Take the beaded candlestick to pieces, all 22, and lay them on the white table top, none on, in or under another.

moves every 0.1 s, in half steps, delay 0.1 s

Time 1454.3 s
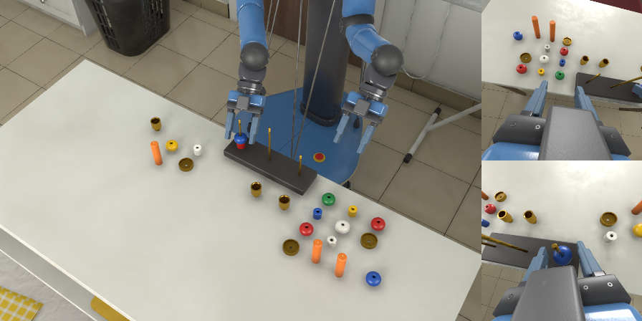C551 R482786498480570432404500528059e490746618 L551766474460570441417500556054e569755582

hold
R500498500500500500497
R500498500500500500497
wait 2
R500500500500500500497
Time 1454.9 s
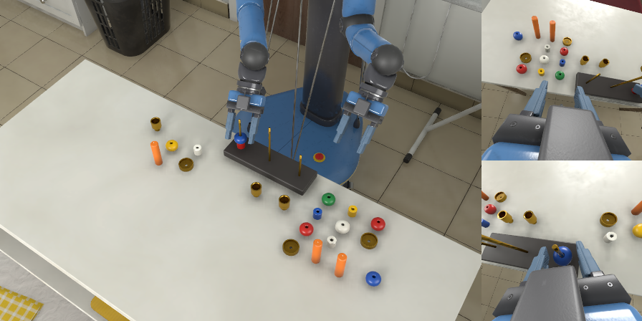C551 R482786498480570432404500528056e490746618 L551766474460570441417500556054e569755582

hold
R500500500500500500497
hold
R500498500500500500497
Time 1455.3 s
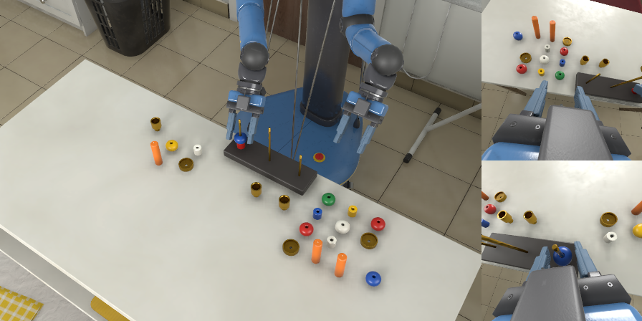C551 R482786498480570432404500528050e490746618 L551766474460570441417500556054e569755582

hold
R500500500500500500497
hold
R500500500500500500497
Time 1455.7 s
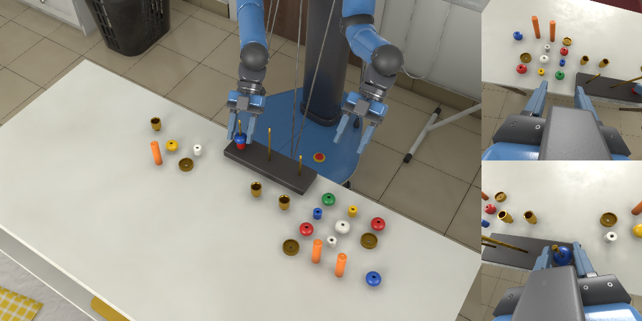C551 R482786498480571432404500528044e490746618 L551766474460570441417500556054e569755582

hold
R500498500500500500497
hold
R502500501500500500497
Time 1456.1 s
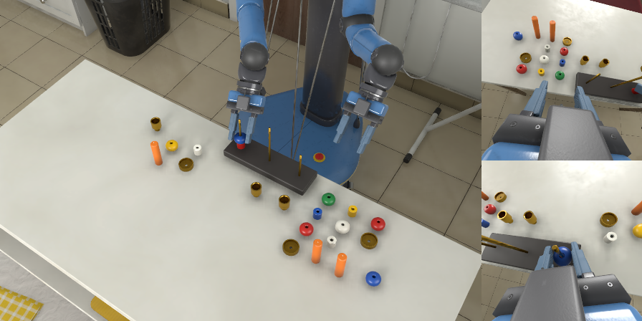C551 R482786498480571432404500528038e490746618 L551766474460570441417500556054e569755582

hold
R499500502500500500497
hold
R500500500500500500497
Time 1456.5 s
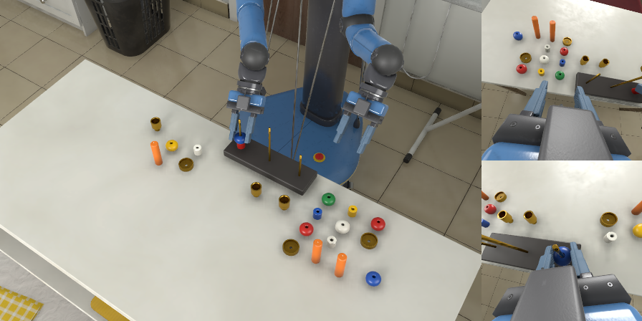C551 R482786498480571432404500528034e490746618 L551766474460570441417500556054e569755582

hold
R500500500500500500497
R500500500500500500497
R500500500500500500497
R500500500500500500497
R500500500500500500497
R500500500500500500497
R500500500500500500497
R500500500500500500497
R499500502500500500497
R499500502500500500497
R500500500500500500497
R500500500500500500497
R500500500500500500497
R500492500500500500497
R502480501500500500497
R501466503500500500497
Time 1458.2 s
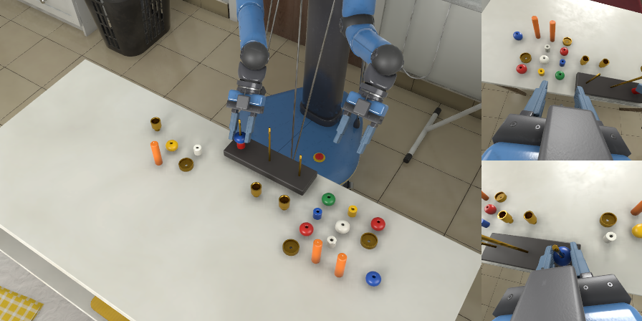C551 R482784498480571432404500528034e490746618 L551766474460571441417500556054e569755582

R501460503500500500497
R503456504500500500497
R503456504
R502456505500500500497
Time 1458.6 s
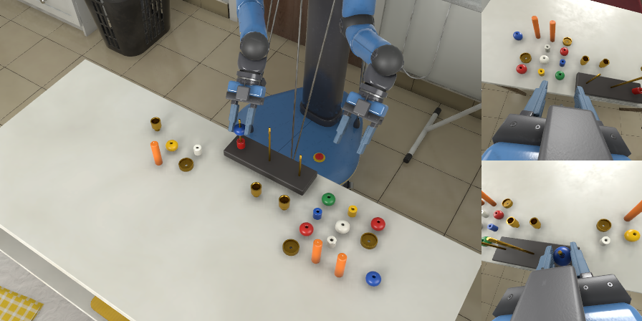C551 R482775498480571432404500528034e490745617 L551766474460571441417500556054e569755582

R502456505500500500497
R501456503
R501454503
R498454504
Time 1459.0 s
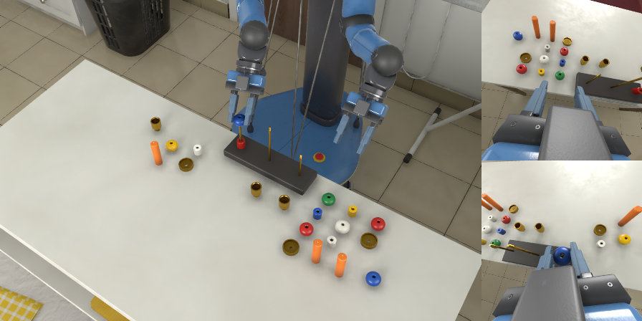C551 R482766499480570432404500528034e490745616 L551766474460571441417500556054e569755582

R494458503
R477468508
R458480516
R436492523
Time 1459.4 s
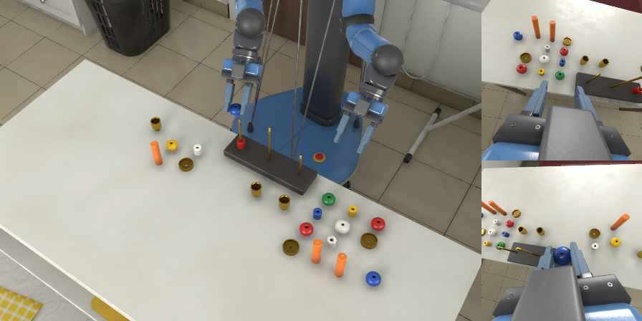C551 R477759501480571432404500528034e488745616 L551766474460570441417500556054e569755582

R422500527
R419512530500502500500
R423528530500504500500
R432544525500512500500
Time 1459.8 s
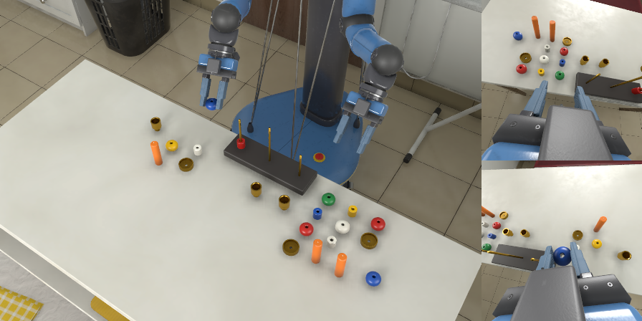C551 R460762507479571432404500529034e482747621 L551766474460570441417500556054e569755582

R440558523500520500500
R447566524499520502500
R449570528499520502500
R452568527500520500500
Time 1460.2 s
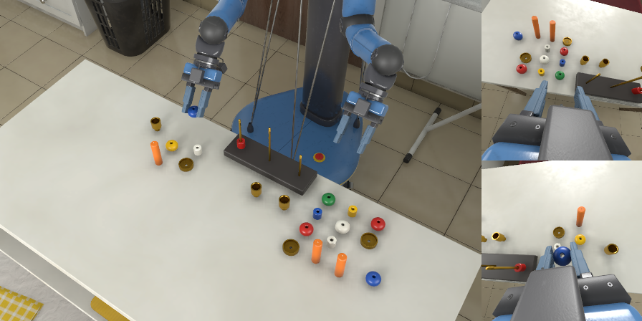C551 R447776513469570436410500543034e481749627 L551766474460570441417500556054e569755582

R458564523500518500500
R469554515500512500500
R482548509500506500500
R494546503
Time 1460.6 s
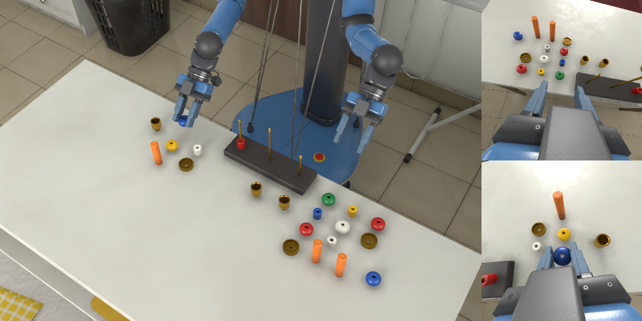C551 R440789516463571439414500552034e481750629 L551766474460570441417500556054e569755582

R499544502
R500534500
R499522502
R499512502
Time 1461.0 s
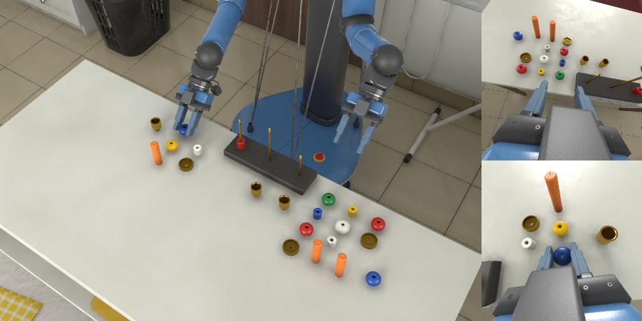C551 R440797516463571439415500552034e481750629 L551766474460570441417500556054e569755582

hold
hold
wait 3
R499500497
hold
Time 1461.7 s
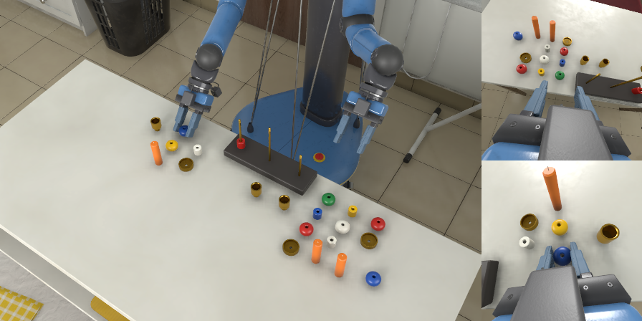C551 R440798516463571439415500552034e481750629 L551766474460570441417500556054e569755582

R499500497500500500497
R498500499500500500497
R500502500500500500497
hold
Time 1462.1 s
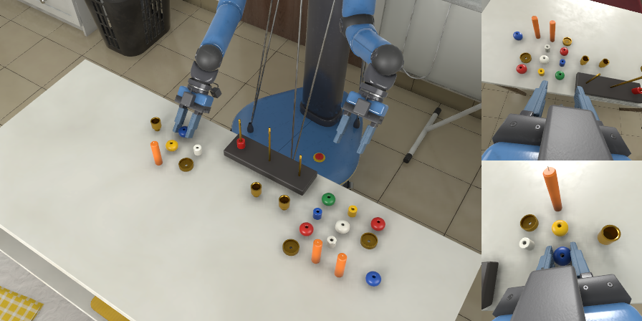C551 R439798516463571439415500552034e480750629 L551766474460570441417500556054e569755582

R500502500
R500502500500500500497
R499502502
hold
R500500500
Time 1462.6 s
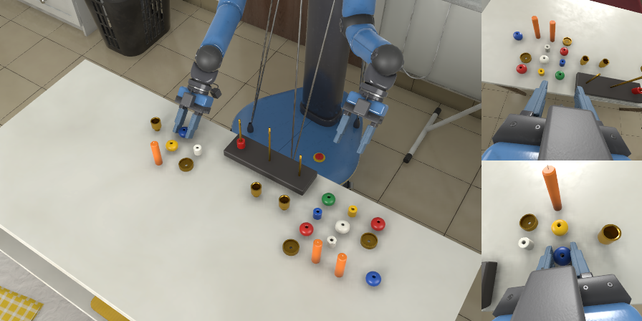C551 R439799516463571440415500552034e480750629 L551766474460570441417500556054e569755582

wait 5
R500500500500500500520
hold
hold
hold
hold
